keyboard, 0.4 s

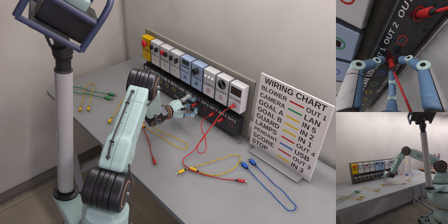R 111 969 1386, 75 22 63, -17 97 -14, 34, tips 0 -26 147, 21 12 147, -21 12 146. Base. Camera 1044, 0 59 81, 100 1 0

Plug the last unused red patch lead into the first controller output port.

> a1 r1 w1 x13 thumb 0 9 0 index -7 -4 0 middle 6 -3 0
